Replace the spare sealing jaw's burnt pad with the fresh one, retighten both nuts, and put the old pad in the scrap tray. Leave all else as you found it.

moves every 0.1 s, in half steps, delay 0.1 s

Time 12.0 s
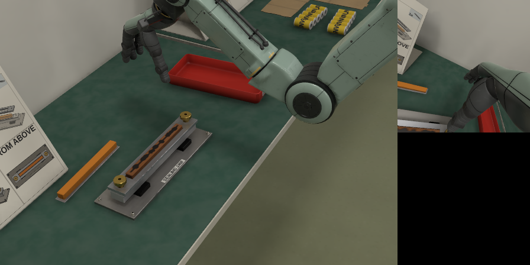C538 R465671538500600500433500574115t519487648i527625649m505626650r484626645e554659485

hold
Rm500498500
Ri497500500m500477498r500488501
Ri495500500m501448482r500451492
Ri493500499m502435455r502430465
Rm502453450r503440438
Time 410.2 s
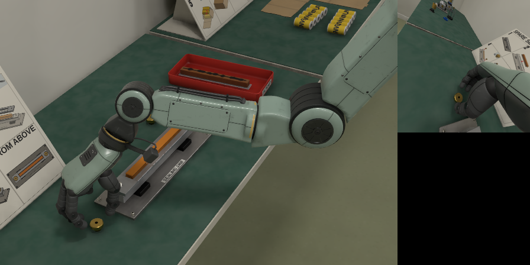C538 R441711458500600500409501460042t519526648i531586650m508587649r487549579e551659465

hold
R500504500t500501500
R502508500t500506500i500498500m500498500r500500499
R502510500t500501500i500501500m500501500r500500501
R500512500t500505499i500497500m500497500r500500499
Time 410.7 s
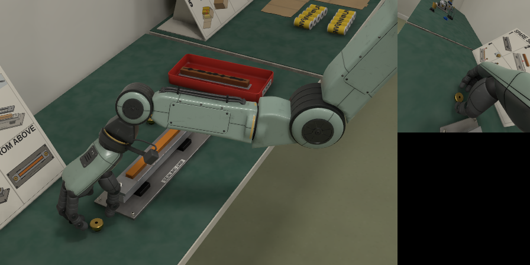C538 R441713458500600500409501460038t520529648i531585650m508586649r487549579e551659465

R498514502t500499500i500499500m500499500r500500501
R498514502t500502500i500499500m500499500
R500514500t500507499i500497499m500497499r500500498
R502514498t500500501i500498500m500498500r500499500
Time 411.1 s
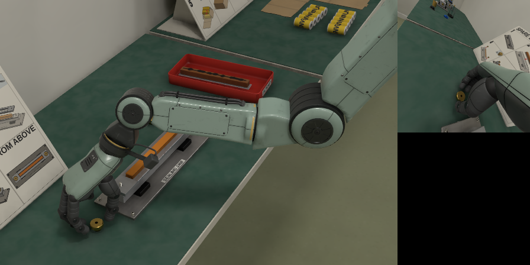C538 R441716458501600500408501460034t520531648i531584650m508584649r487549579e551659465

R500510498t500502500i500498500
R500506500t500496501i500501501m500501501r500500502
Rm500500501
hold
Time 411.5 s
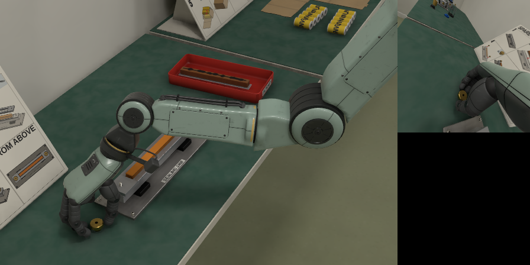C538 R441718458500600500409501460034t520530649i531583650m508583650r487548580e551659465

R500500500i500499500
Ri500499500
Rt500502500i500498500m500498500
R502500500t500503499m500498499r500500499
R502498500t500507499i500497499m500496499r500500497
Rt500503500i500497500m500497500r500500499
Rt500503500i500495500m500496500r500500501
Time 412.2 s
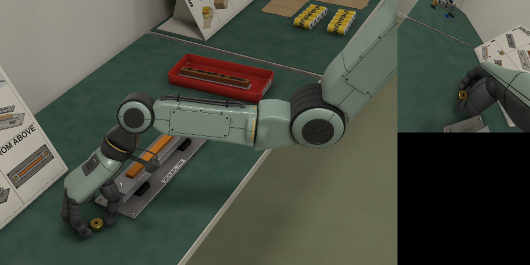C538 R441718458500600500409501460026t520535648i531580650m508579649r487549578e551659465

Rt500502500m500496500
Rt500503500i500495500m500495500
Rt500500501i500495500m500499500
R502500500t500502499i500499499r500500499
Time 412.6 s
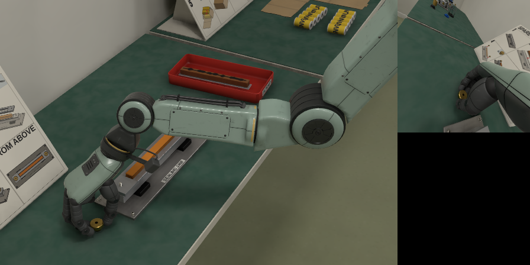C538 R441718458500600500409500460022t520535649i531575650m508576650r487549580e551659465

Rt500507498i499498499m500498499r500500496
Rt501506498i500500499m500498499
Ri500497500m500497499r500500496
Ri500497499r500500497
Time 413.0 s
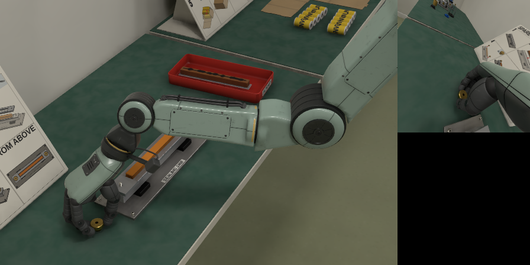C538 R441718458500600500409501460021t520536648i531576650m508576650r487549576e552659465

Rr500500497
Rt500505499i499497499m500497499r500500497
Rr500501497
hold
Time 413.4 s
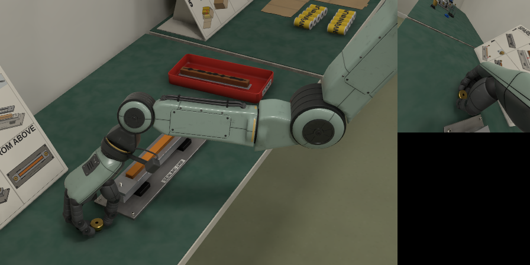C538 R441718458500600500409501460021t520536648i531575650m508576650r487549572e552659465

hold
R500496500r500501498
R500490502
R500482502
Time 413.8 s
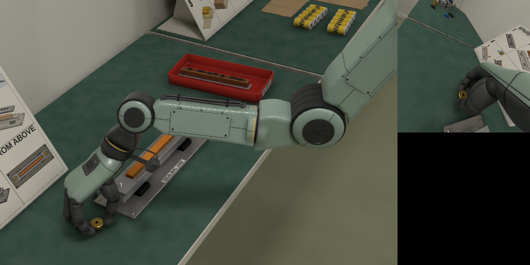C538 R441717458501600500409501460021t520536648i531575650m508576650r487550570e552659465

R502474502
R500468500
R500464500
R500462500500500500500
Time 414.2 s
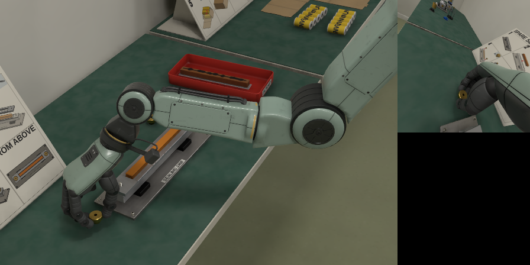C538 R441710458500600500409500460021t520536648i531575650m508576650r487551569e551659465

R500460500t500506499m500497499
R500458500t500507498i500496499m500496498r500501499
R504460504500500500500t500508498
R507468513r500501499
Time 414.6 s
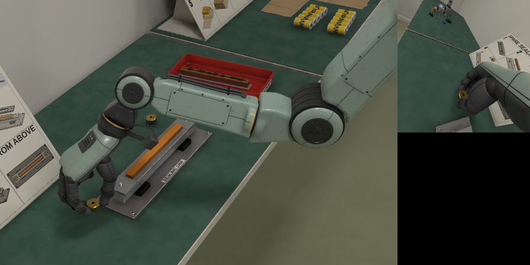C538 R441701458500600500408500460020t520536648i531575650m508576649r487551569e551659466

R512476521
R518486530r500500499
R521496534
R521500534
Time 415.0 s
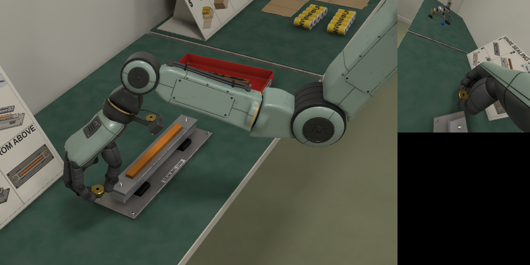C538 R445698464500600500408500460020t520536648i531575650m508576649r487552568e553660468

R519500534
R519500536
R521502536
R521502534
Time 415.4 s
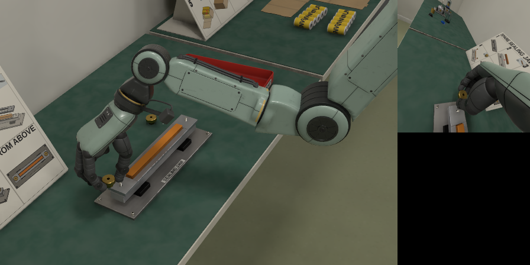C538 R449698472500600500408500460020t520536648i531575650m508576649r487551567e556661470

R520504532
R512510523
R507516513
R502516506
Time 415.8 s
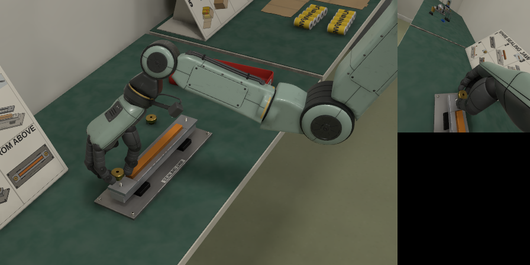C538 R452700477500600500408500460020t520536648i531575650m508576649r487551567e559662472

R500510502
R500504500
hold
Rt502508498i499496499
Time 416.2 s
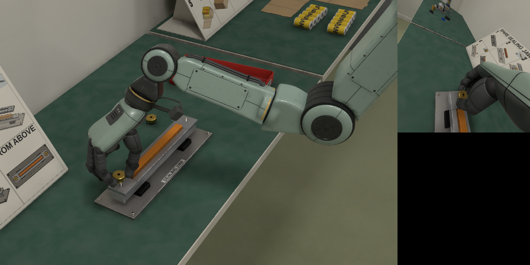C538 R452702477500600500408500460020t520536648i531575650m508576649r487551567e559662472

hold
hold
hold
R500500498
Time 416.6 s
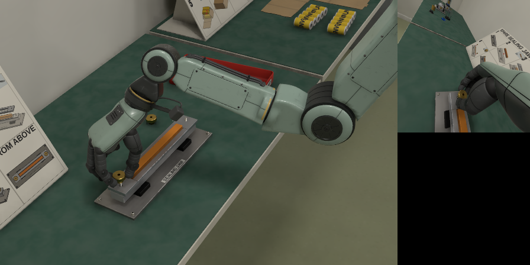C538 R452702477500600500408500460020t521537648i531575650m508576649r487551567e559662472

hold
R502502498
R502504500
hold
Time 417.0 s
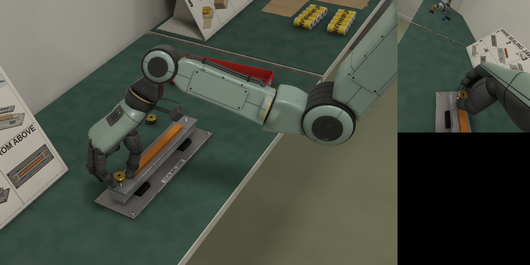C538 R453702477500600500408500460020t521537648i531575650m508576649r487551567e559663472

R500502500
R500502500
R500502500t500508498
Rt499505499i499497499m500498500
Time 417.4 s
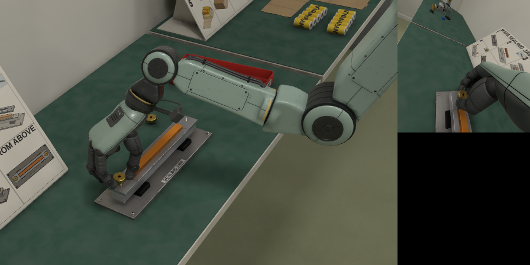C538 R453703477500600500408500460020t521537648i531575650m508576649r487551567e559663472

R500502502r500500501
hold
R500502500t501505499
hold
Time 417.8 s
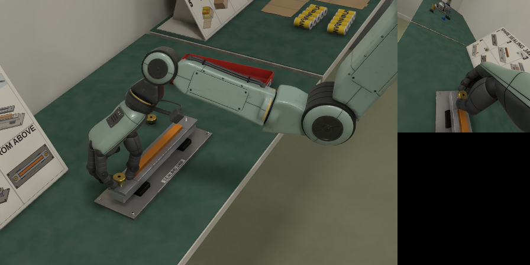C538 R452703477500600500408500460021t519536648i530575650m508576650r487551568e559663472

hold
R500502500
hold
hold
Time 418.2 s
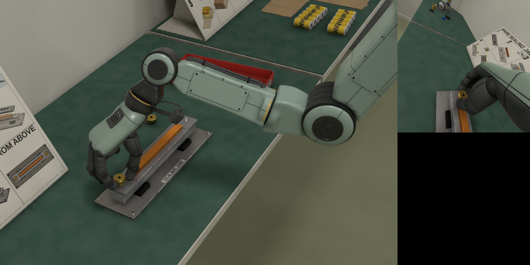C538 R452704477500600500408500460021t520536648i530575650m508576650r487552568e559663472

R500500500
R500502500
hold
R502502500
hold
R500502500
Rt500506499m499497499
R500504500t500507498m499496498
Rt500508498
R500500500r500500499
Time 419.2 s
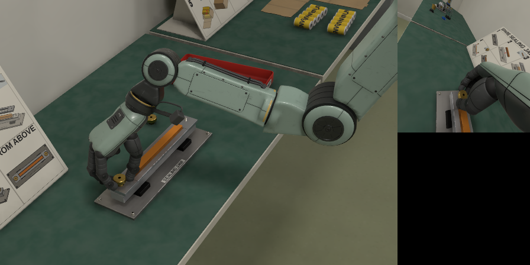C538 R453704477500600500408500460020t520536648i530575650m508575649r487551568e559663472

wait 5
Rt500505499i500498500m500498500
R500500500500504500500r500500501
R500500500500506500500
R500500500500510500500
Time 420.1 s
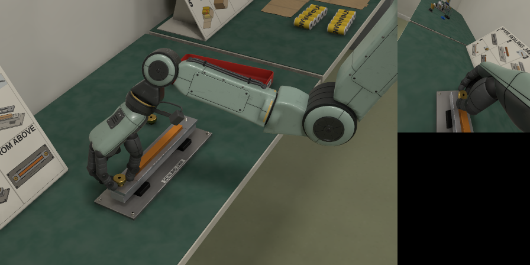C538 R453704477500600500408500462020t519536648i531575650m508576650r487551568e560663471

R500500500500512500500
R500500500500516500500
R500502502500518500500
R500502500500520500500
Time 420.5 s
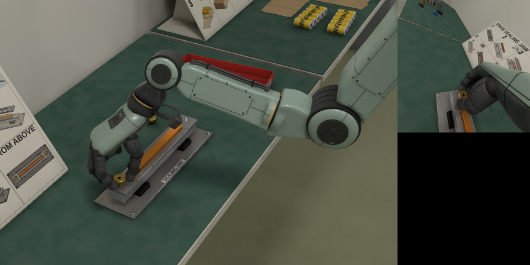C538 R453704477500600500404500473020t519536648i531575650m508576650r487552568e562664470

R500502500500522500500
R500502500502522500500t502505499m500497499
R500502500502522500500t502506499i499497499m500496498
R500502500500522500500t502507498
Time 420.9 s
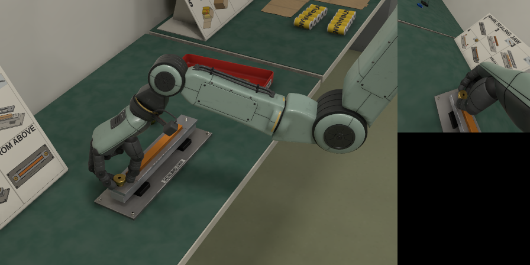C538 R452704477500600500401500490020t519536648i531575650m508576650r487552568e564665468

R500502500500522500500
R500502500500522500500t501506499m500497499
R500502500500522500500
R500502500500522500500t501506499
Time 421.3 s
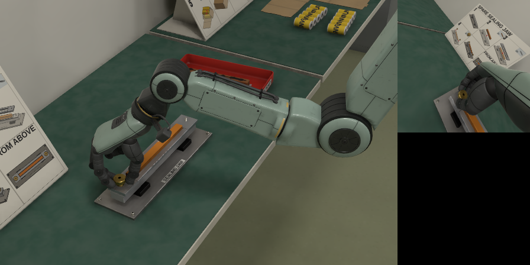C538 R452704477500600500400500507020t519536648i530575650m508576649r487552568e565666466

R500502500502522500500t501507498
R500502500502522500500t501508498i500496499m500496499r500500499
R500502500500522500500
R500502500500520500500
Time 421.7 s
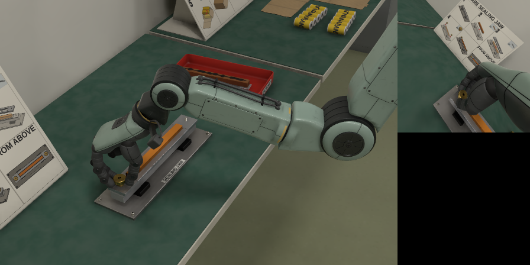C538 R452704477500600500403500524020t519537648i531575650m508576650r487551568e566666464

R500502500500520500500
R500502498500522500500
R502502500500522500500
R502502500500522500500
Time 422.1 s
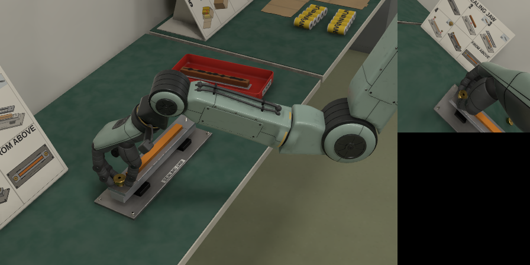C538 R452704477499600500408499539020t519537648i531575650m508576650r487551567e566666463

R500502498500522498500
R500502500500522498500
R500502500500522500500
R500502500502522500500
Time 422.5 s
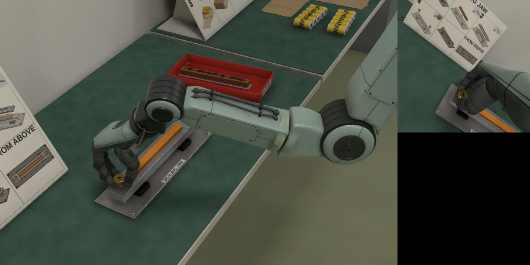C538 R452704477500600500416500554019t519537648i531575650m508576650r487551567e564666461

R500502500502522500500
R500502502500522500500
R500502502500522498500
R500502500500522498500
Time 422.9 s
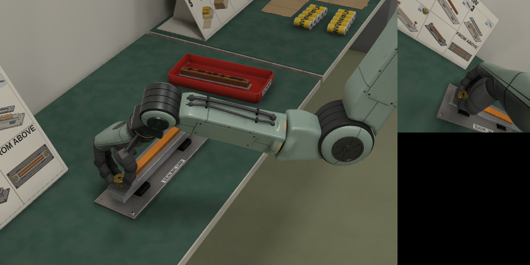C538 R452704477500600500427500568019t520537648i531575650m508576650r487551567e562665460

R500502500500522500500
R500502500500522500500
R500502500500520500500
R500502500500522500500
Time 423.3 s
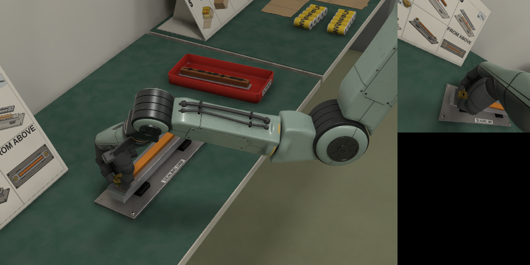C538 R452704477499600500439499579019t519537648i531575650m508576650r487551567e559663458

R500502500500522498500
R500502500500522498500
R500502500500522500500
R500502500500522500500
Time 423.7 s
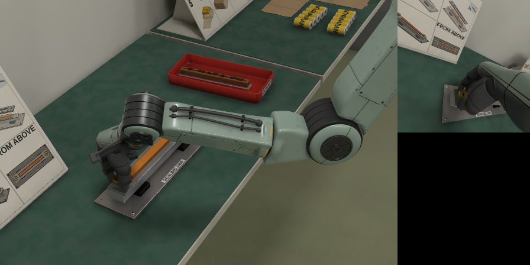C538 R452704477500600500453500588019t519537648i531575650m508576650r487551567e555661457

R500502500500522500500
R500502500500522500500t502507498i499496499
R500502500500522498500
R500502500500522498500m500496498
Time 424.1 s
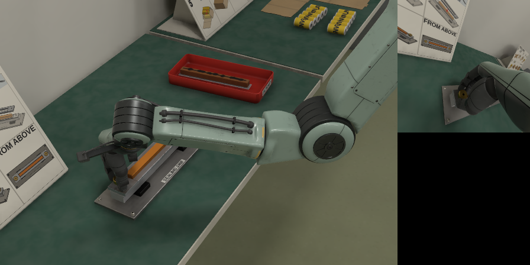C538 R452704477500600501469499595020t520537648i531575650m508575650r487551567e551659455

R500502500500520500500
R500500500500520500500
R500500500500522500500
R500500500500520500500t501507499m500497499
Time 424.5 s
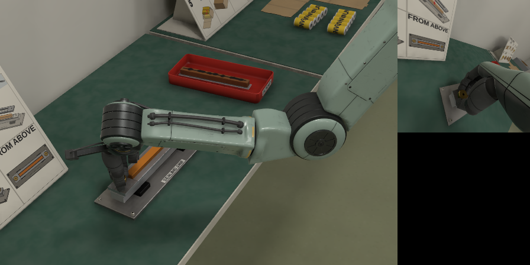C538 R452704477499600501485499599020t520537648i531575650m508575649r487551567e547656454

R500500500498518500500t500505499i499497499m500498499
R500500500498516500500r500500501
R500500500500512498500
R500500500500510498500t501505499
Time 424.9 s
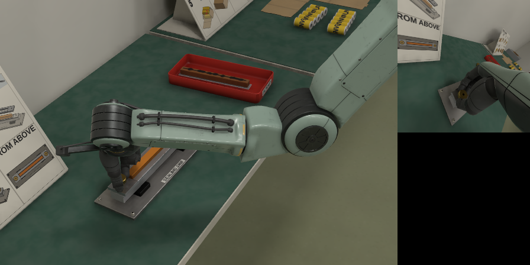C538 R452704477500600500497500600020t520536648i531575650m508576649r487551568e543653454

R500500500500506500500
R502500500500502500500
hold
hold
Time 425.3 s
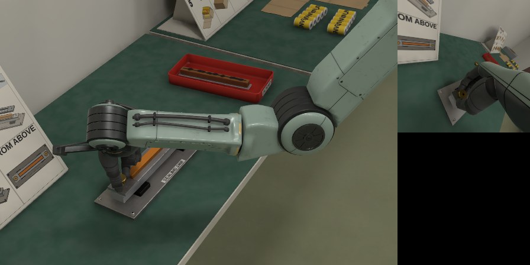C538 R452704477500600500500500600020t520536648i531575650m508576649r487552568e542653454

Rt500506499i499496499m500497499
Rt500507498m500496499
Rt500508498i499495499
Rr500500499
hold
Rt500505499i499497499m500498499
R500500500t500501500i500499500m500499500r500500501
Rt500499500i500501500m500501500r500500501
hold
Rt500499500i500501500m500501500
Rt500499500i500501500m500502500
Rt500496500i500504500m500504500
Rt500497500m500505500
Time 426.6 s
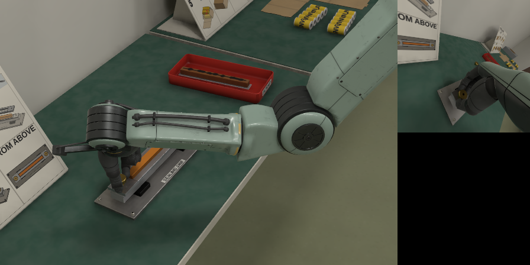C538 R452704477500600500500500600023t520535648i531577650m508577649r487552568e542653454

Rt500499500
Rm500505501
R500498502t500499500i500501500m500506501
R500496502t500497500i500503500m500508501r500498505
R502496502500498500500m500509501r500499506
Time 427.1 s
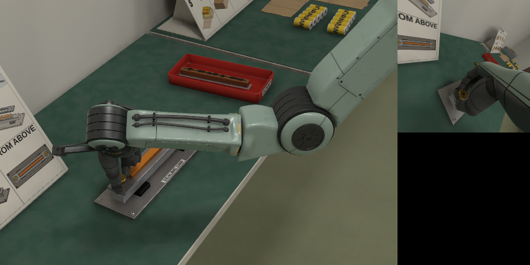C538 R452704476500600500500500600029t520532648i531581650m508579649r487551569e542653454

R502496504500492500500m500509502r500499506
R502500502500484500500t500498501r500499506
R500502500500474500500t500499500r500498505
R500502500500466500500t500499500m501505502r500499504
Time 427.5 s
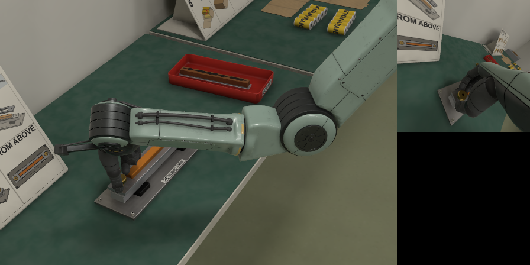C538 R452703477500600500491500600036t520529649i531584650m508585649r487549577e545655454

R502504502500456500500
R502504502500450500500t500499500i500501500
R502502502500448502500m500503501
R500500500500448502500m500497499
